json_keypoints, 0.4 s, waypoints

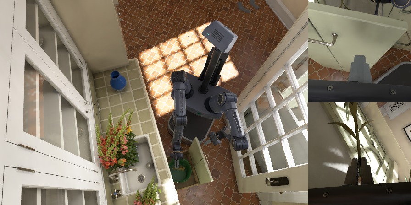R 615 95 634, 83 46 -32, -31 85 42, 5. L 321 226 710, 56 -43 -71, -60 -80 0, 0. Camera 869 100 2443, -35 -25 -90, -50 87 -4
{"right": {"points": [515.0, 40.1, 671.5, 618.7, 84.4, 628.5, 611.0, 105.4, 638.7]}, "left": {"points": [253.6, 277.0, 794.8, 315.3, 218.0, 709.8, 327.3, 233.9, 709.8]}}

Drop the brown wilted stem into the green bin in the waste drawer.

{"right": {"points": [517.0, 37.8, 670.6, 620.0, 83.9, 628.4, 613.8, 101.0, 636.7]}, "left": {"points": [253.8, 276.9, 794.7, 315.3, 217.7, 709.8, 327.5, 234.0, 709.8]}}
